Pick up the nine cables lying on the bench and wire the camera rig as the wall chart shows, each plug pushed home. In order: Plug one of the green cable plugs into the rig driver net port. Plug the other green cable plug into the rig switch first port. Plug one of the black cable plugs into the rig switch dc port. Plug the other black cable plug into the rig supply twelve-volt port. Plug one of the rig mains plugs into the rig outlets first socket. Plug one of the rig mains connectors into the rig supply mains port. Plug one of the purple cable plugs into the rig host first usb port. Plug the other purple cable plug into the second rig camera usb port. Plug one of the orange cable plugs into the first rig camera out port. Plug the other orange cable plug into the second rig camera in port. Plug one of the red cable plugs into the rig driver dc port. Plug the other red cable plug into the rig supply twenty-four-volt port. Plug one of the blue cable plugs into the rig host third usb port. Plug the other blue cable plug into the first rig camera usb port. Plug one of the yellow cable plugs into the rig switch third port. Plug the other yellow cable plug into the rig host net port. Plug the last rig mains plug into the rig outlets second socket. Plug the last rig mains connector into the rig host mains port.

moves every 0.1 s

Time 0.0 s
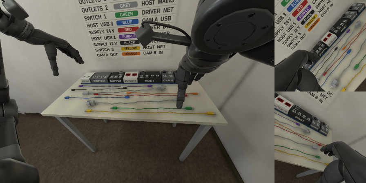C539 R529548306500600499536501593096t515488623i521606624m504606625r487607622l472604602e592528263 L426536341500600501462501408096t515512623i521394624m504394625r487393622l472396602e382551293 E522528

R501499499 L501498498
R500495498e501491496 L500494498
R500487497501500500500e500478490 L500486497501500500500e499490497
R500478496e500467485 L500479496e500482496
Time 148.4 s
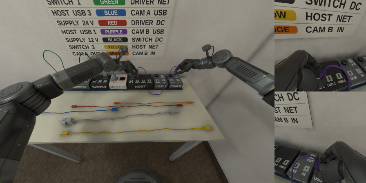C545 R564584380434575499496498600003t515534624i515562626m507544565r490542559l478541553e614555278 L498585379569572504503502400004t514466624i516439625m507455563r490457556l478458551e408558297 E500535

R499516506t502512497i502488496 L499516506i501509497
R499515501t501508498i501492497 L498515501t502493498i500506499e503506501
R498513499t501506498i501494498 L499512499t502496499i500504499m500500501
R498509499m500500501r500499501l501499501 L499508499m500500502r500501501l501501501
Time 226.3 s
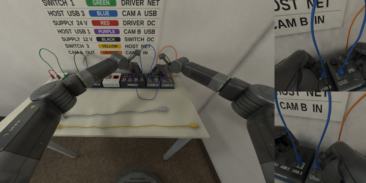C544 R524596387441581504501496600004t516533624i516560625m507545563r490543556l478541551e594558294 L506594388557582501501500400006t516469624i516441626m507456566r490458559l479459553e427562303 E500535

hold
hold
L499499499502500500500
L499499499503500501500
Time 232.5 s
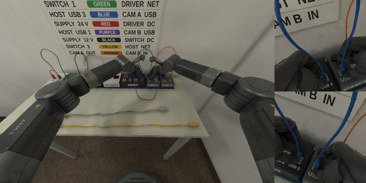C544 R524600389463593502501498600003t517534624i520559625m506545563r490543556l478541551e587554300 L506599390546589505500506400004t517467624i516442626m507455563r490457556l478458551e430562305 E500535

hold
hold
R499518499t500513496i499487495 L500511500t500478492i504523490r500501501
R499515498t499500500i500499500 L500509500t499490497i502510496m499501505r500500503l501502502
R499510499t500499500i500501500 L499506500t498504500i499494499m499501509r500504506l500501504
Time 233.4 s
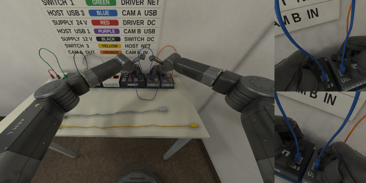C545 R524600387464593501501500600008t518531623i520563625m506545563r490543556l478541551e587553297 L506598388545589503500504400020t515478625i515429625m506456574r490460563l478460557e430561303 E500535

R502491498t497489501i496508500m500498507r500499503l501498505 L497488496r500500502
R503483498t498492501i497505500m500498508r500498507l500499504 L495484496t500499500i500501500r500500502l500500502
R505475498t499498500i497501500m500500506r500500504 L493478497r500500502
R507467497i498500500m500501504r500500504l500500502e503484498 L492469497
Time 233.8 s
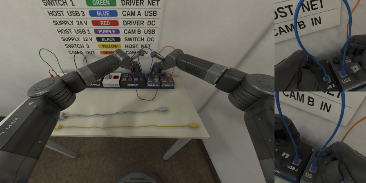C544 R525593387464593501501499600019t516522624i516570625m506543572r490541562l478540556e588550297 L504592388545589504500504400020t515477625i515429625m506456574r490460565l478460559e428557303 E500535

R508461495t500502500m500501503r500500502e504482497 L493461494r500500501l501500501
R508459488r500500502e508480494 L494458487
R506461480l500500502e513483491 L494461479
R503472465r500500502e522484485 L494472465
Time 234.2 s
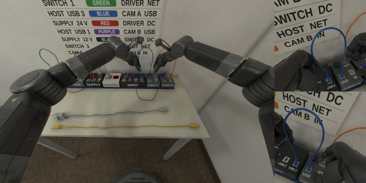C544 R528578382464593501501499600018t516523624i515570625m507544574r490541565l478540558e593542294 L502576382545589504500504400019t515477625i515429625m506456574r490460566l479460559e423550302 E500535

R500485452r500499501 L496484453
R499492443r500499501l501500501 L498492443
R499494441 L499497440e471496489
R499495441 L499499439
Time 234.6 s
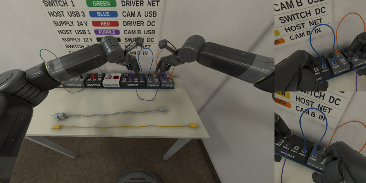C544 R528575361464593502501498600018t516523624i515570625m507544574r490540566l479540559e605539286 L501573361545589504500505400019t515477625i515429625m506456574r490460566l479460559e411547298 E500535

R499495442l500499501e523494478 L499498442
R499496452 L499497451
R498497464 L499497462
R499500480 L499499479
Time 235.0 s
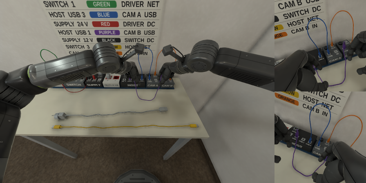C544 R528574345464593502501499600018t516523624i515570625m507544574r490540566l478539560e612538279 L501573344545589504500505400019t515477625i515429625m506456574r490460566l479460559e404546295 E500535

L499500492
R499500499
hold
hold
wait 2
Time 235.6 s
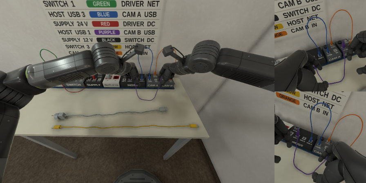C544 R528574344464593501501499600018t516523624i515570625m507544574r490540566l478539560e613538278 L501573343545589504500504400019t515477625i515429625m506456574r490460566l479460559e403546295 E500535

hold
R501501508
R502503518499500501500
R504506531498499502500
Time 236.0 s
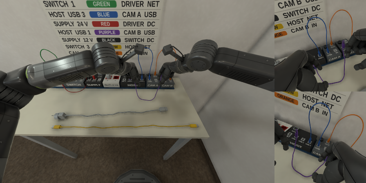C544 R528575348464593500501500600018t516523624i515570625m507544574r490540566l478539560e612539279 L501573343545589504500504400019t515477625i515429625m506456574r490460566l479460559e403546295 E500535

R505508541498499502500e486505515
R504509548499500502500
R502508548499500501500
R500506549
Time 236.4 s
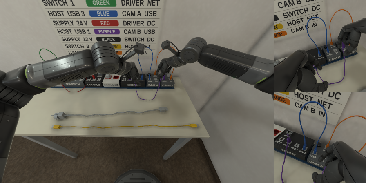C544 R530578366462592497499503600018t516523624i515570625m507544574r490540566l478539560e606541285 L501572343545589504500504400019t515477625i515429625m506456574r490460566l479460559e403546294 E500535

R500504548
R500506547
R499508543e468507520
R496513533e471508518
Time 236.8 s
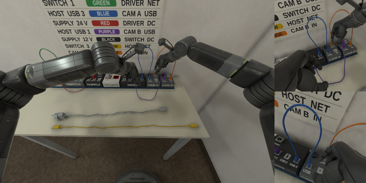C544 R530581384461592497499503600018t516523624i515570625m507544574r490540566l478539560e594544293 L501572343545589504500504400019t515477625i515429625m506456574r490460566l479460559e404546294 E500535

R493519523e477511513
R491524510e487513507
R490523502e493511504
R490520498e495509503
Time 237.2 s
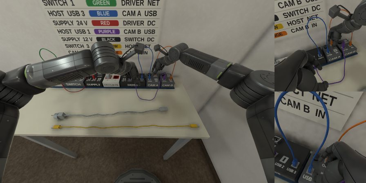C544 R526590388462592497500503600018t516523624i515570625m507544574r490540566l478539560e588547297 L501572343545589504500504400019t515477625i515429625m506456574r490460566l479460559e404546294 E500535

R490517499
R491512500
R492510500
R493507499
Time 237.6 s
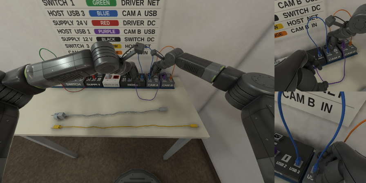C544 R523595388462592497500503600018t516523624i515570625m507544574r490540566l478539560e586550298 L501572343545589504500504400019t515477625i515429625m506456574r490460566l479460559e404546294 E500535

R495505499
R498502499
hold
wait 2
Rt500505500i500495500
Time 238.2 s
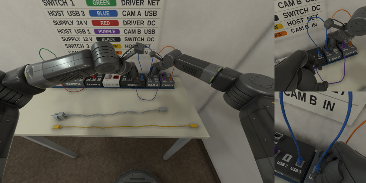C544 R522596388462592497500503600018t516523624i515570625m507544574r490540566l478539560e585551298 L501572343545589504500504400019t515477625i515429625m506456574r490460566l479460559e404546294 E500535

R499499498
Rt500505500i500495500
R499499498t499505500i500495500
Rt499504500i500495500
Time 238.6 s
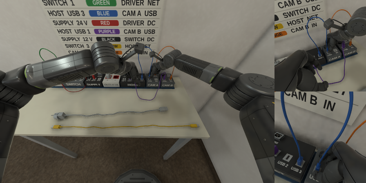C544 R522596388462592497500503600010t516529624i515565625m507544574r490540566l478539560e586551298 L501572343545589503500504400019t515477625i515429625m506456574r490460566l479460559e404546294 E500535

Rt499504500i500495500
Rt500505500i500495500
Rt500501500i500498500
Rt501509497i502491497m500500499r500500499l501501499
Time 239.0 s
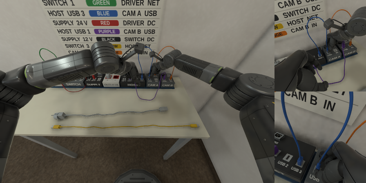C544 R522596388462592498500503600005t515532625i515561626m507544574r490540566l478539560e586551298 L501572343545589504500504400019t515477625i515429625m506456574r490460566l479460559e404546294 E500535

Rt502517494i503483493m500500497r500500497l501500497
Rt502523491i504478490
Rm500500497r500500497l501500497
Rt502523491i504479491m500500497r500500497l501500497
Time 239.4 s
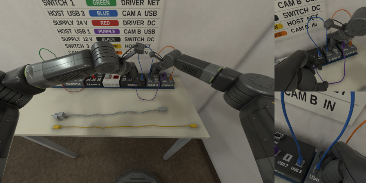C544 R522596388462592497500503600003t515533624i516559625m507544571r490540563l479539557e586551298 L501572343545589503500504400019t515477625i515429625m506456574r490460566l479460559e404546294 E500535

Rm500500497
Rm500500497r500500497l500500498
Ri503478491m500500497r500500497l500500498
hold
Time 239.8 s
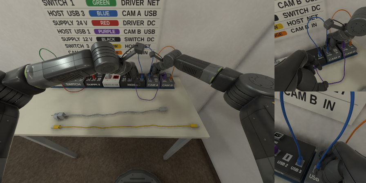C544 R522596388462592497500503600003t516534624i519560625m507544567r490540559l479539554e585551298 L501572343545589504500504400019t515477625i515429625m506456574r490460566l479460559e403546294 E500535

Rt502522492m500500497r500501498l500501498
hold
Rm500500497r500501498
R497497498501499501500
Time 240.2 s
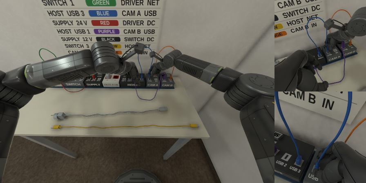C544 R523597388462592497501503600003t518533624i525558625m507544564r490541557l479540552e585551298 L501572343545589503500504400019t515477625i515429625m506456574r490460566l479460559e403546294 E500535

Rt501523491i495479490m500501498r499501499l500501499
hold
hold
Rt503523491r500502499l500501499
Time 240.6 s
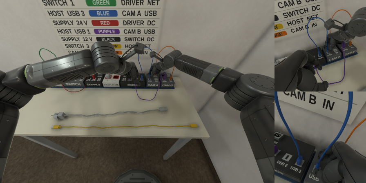C544 R522597388461592498500502600004t517533624i521559625m507545562r490542556l478541551e586551298 L501572343545589504500504400019t515477625i515429625m506456574r490460566l479460559e403546294 E500535

Rt504524491i499477490
R499498499t504525490i499476489
R500499500
R502502500t506525490i504477490
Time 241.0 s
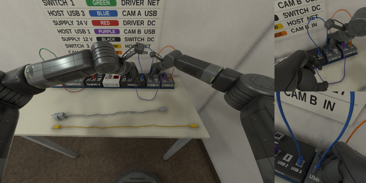C544 R522596388461592498500502600003t516533624i517559625m507545562r490543556l478542551e586551298 L501572343545589504500504400019t515477625i515429625m506456574r490460566l479460559e404546294 E500535

R502505499
R502507498
R501510498
R501512499
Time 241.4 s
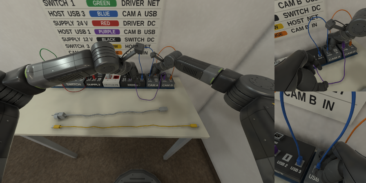C544 R523597389460592499499501600003t517534624i516559625m507545562r490543556l478542551e586552298 L501572343545589504500504400019t515477625i515429625m506456574r490460566l479460559e404546295 E500535

R501513499
hold
R501512498
Rt503524490
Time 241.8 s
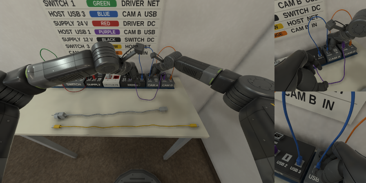C544 R523597389460592499499501600003t518534624i516559625m507545562r490543556l478542551e586553299 L501572343545589504500504400019t515477625i515429625m506456574r490460566l479460559e404546295 E500535

hold
hold
hold
hold
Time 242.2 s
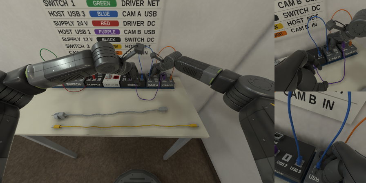C544 R523597389460592499499501600003t518534624i516559625m507545562r490543556l478542551e586553299 L501572343545589504500504400019t515477625i515429625m506456574r490460566l479460559e404546295 E500535

hold
Rt501524491
hold
hold
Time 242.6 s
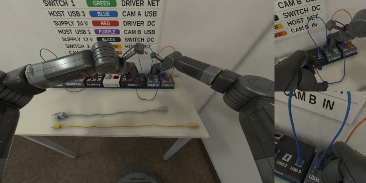C544 R523597389460592499499501600003t517534624i516559625m507545562r490543556l478542551e586553299 L501572343545589504500504400019t515477625i515429625m506456574r490460566l479460559e404546295 E500535

R501511497
R502511496
R502511495
R502511495
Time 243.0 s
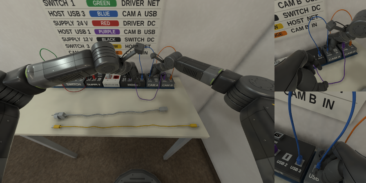C544 R523598388460592499499501600003t517534624i516559625m507545562r490543556l478542551e587553298 L501572343545589504500504400019t515477625i515429625m506456574r490460566l479460559e404546295 E500535

R501512496
R501513496
hold
hold
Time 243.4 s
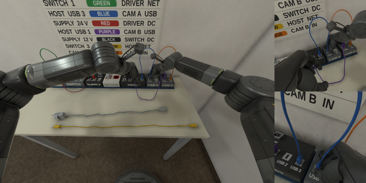C544 R523598388460592500500500600003t517534624i516560625m507545562r490543556l478542551e587553298 L501572343545589504500504400019t515477625i515429625m506456574r490460566l479460559e404546295 E500535

hold
hold
R501509497t500516495i502484494
R501506497t500504499i501496499
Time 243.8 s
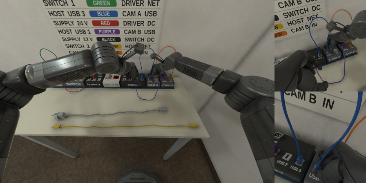C544 R523598388460592499499501600003t517534624i516560625m507545562r490543556l478542551e587553298 L501572343545589504500504400019t515477625i515429625m506456574r490460566l479460559e404546295 E500535

R501503497t500499500i500501500
R501500497t500498500i500501500
R501496498t500498500i500501500
R502492498t500497500i500501500
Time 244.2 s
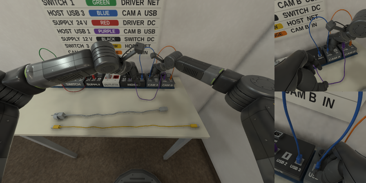C545 R523597387461592498500502600007t517532624i516563626m507545562r490543556l478542551e587552297 L501572343545589503500504400019t515477625i515429625m506456574r490460566l479460559e404546294 E500535

R505486498t499494500i500506499m500500502r500499502l500499501
R507478498t498492500i499508499m500497504r500496504l501498505e501488500
R507469498m500500507r500499505l500499504
R507463496i500503500m500500506r500499503l501498504
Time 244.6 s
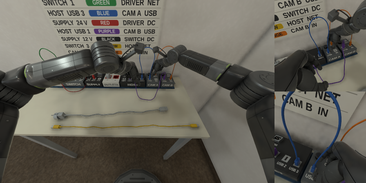C544 R526588387461592498500502600018t516524624i515571625m507544568r490541560l478540555e588548297 L501572343545589504500504400019t515477625i515429625m506456574r490460566l479460559e404546294 E500535

R506459491m500500506r500501505l500499504
R506458484m499499505l501499504
R505468468e521481486
R504481453i499499500r500500502
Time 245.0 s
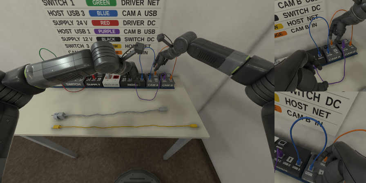C544 R528575379461592498500502600018t516523624i516571625m506543573r490541564l479539559e594541293 L501572343545589503500504400019t515477625i515429625m506456574r490460566l479460559e404546294 E500535

R503491441l500500501
R501495438m500501501r500499501
R499496436r500499501e531495474
R497496439e525493476
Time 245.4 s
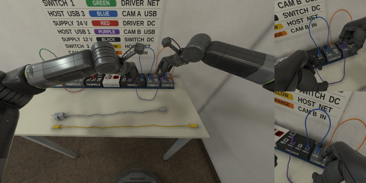C544 R528573355461592499500501600018t516523624i515571625m506543574r490540566l479539559e607538283 L501572343545589503500504400019t515477625i515429625m506456574r490460566l479460559e403546294 E500535

R497497449
R498496462
R499498479
hold
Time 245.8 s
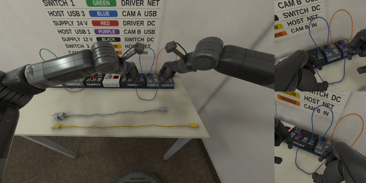C544 R528572343461592498500502600018t516523624i515571625m506544574r490540566l479539559e613537277 L501572343545589504500504400019t515477625i515429625m506456574r490460566l479460559e403546295 E500535

hold
hold
hold
B496502500
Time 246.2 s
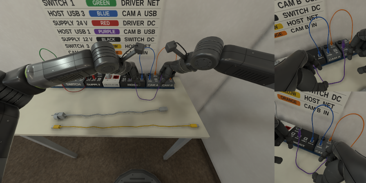C544 R528572343461592498500502600018t516523624i515571625m506544574r490540566l479539559e613537277 L501572343545589503500504400019t515477625i515429625m506456574r490460566l479460559e403546294 E500535

B485507499
B470513498
R497496494 B458519497
B452521497
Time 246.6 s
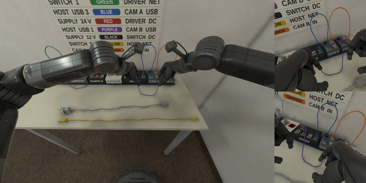C545 R527572342461592498499502600018t516523624i515571625m506544574r490540566l479539559e614537278 L500572342545589504500504400019t515477625i515429625m506456574r490460566l479460559e404545296 E500535

B454520497
B463516498
B478510499
hold
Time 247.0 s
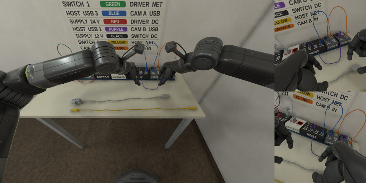C544 R528572344461592498500502600018t516523624i515571625m506544574r490540566l479539559e614537279 L501572344545589504500505400019t515477625i515429625m506456574r490460566l479460559e405546297 E500535

hold
hold
hold
hold
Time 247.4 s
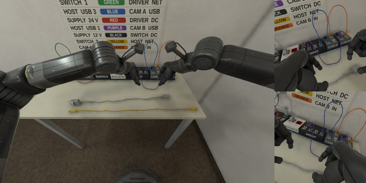C545 R527572343461592498500502600018t516523624i515571625m506544574r490540566l479539559e613537276 L501572343545589503500504400019t515477625i515429625m506456574r490460566l479460559e403546294 E500535

hold
hold
hold
hold
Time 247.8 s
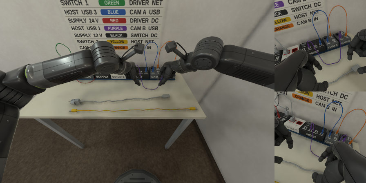C544 R528572343461592498500502600018t516523624i515571625m506544574r490540566l479539559e613537277 L501572343545589503500504400019t515477625i515429625m506456574r490460566l479460559e403546294 E500535

hold
hold
R505500498500500497500 L490499497500500503500t500497500i500502500
R511502497500500495500t500506499i501495499m500500499r500500499l500500499 L479501496500500506500t500492499i500506499m500500498r500500499l500500499
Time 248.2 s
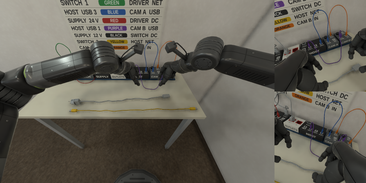C544 R529572343463593498500502600018t516523624i515570625m506544574r490540566l479539559e613537277 L499572343543590503500504400018t515476625i515430625m506456574r490460566l479460559e403546294 E500535

R519503495501499490500t499501500i500499500m501500500r499500500l501500500 L464503494500500510500t500497500i500502500m500501500r500501500l500501500
R525504493501499487500t500504500i501497500r499500500 L454505492500500513500t500501500m500500501r500500501
R529505491501499485500t500509498i501490498m500500498r500501498l500501498 L446506489500500515500r500500501e472493479
R531506491500499485500t500501500i500499500m499500500r501500500l500500501 L443507488499500516500e471494477
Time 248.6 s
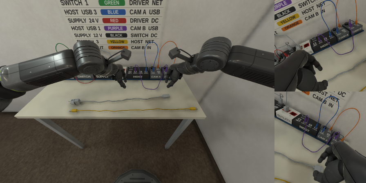C544 R539575340479598498499501600007t515531623i516563624m507543573r490541565l479540558e616536274 L480575340527596504499504400016t515475625i515432625m506456574r490460566l479461559e394544288 E500535

R531507490500499484500t500496501i499503501l500500501 L443507488499500517500e472494476
R531508490500499484500m500500502 L442507488499500517500e474496475
R531508490501499484500 L442507489500499517500
R530507491501499484500t500499500 L442506489500499517500
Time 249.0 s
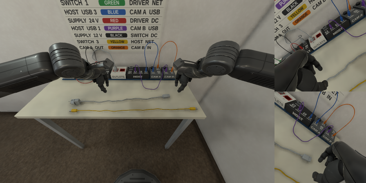C544 R552578337500600499498501600016t515525624i515569626m506543574r491540566l479539560e619536269 L457578336505600503499503400016t515475625i515431625m506456575r490460566l479461559e383543278 E500535

R530508491501500484500 L444508489500500517500
R529509491500500484500e506498491 L445509489499500517500
R526510492500499483500 L452511490499500517500
R522510494500499482500 L458512491499500519500
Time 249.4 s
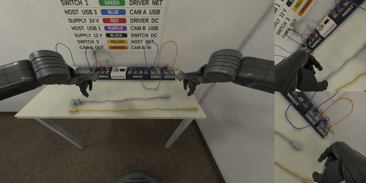C544 R564582334522598500497501600016t515525624i515569626m506543575r491540566l479539560e622536266 L436582332483598503499502400016t515475625i515431625m506456575r490460566l479461559e375544268 E500535

R517512495501499481500 L467514493500500520500
R514514495501499480500 L472514494500499521500e501498500
R513515495501498479500 L475514494500499522500
R514515495501499479500 L475514494500500522500
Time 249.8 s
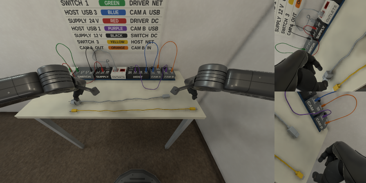C544 R571587333547588501495501600016t515525624i515569626m506543575r491540566l479539560e620535269 L423588330456590502499502400016t515475625i515431625m506456575r490460566l479461559e374544267 E500535

R513516495501499480500 L475516493499500522500
R512517495500499480500 L475517494499500521500
R511518495500499480500e487501516 L476518494500500521500
R510520495501499481500e485501517 L479520494500500520500
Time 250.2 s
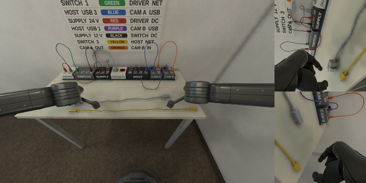C544 R576594331568573502495502600016t515525624i515569626m506543575r491540566l479539560e616536275 L412595328432574502498501400016t515475625i515431625m506456575r490460566l479461559e374547268 E500535

R507526496501499483500e485507519 L486526495500500518500
R504530497501499486500e485514520 L493531498500499514500
R502529498500499490500e485515518 L499530499500499510500
R500521498500499494500 L501523500500500507500
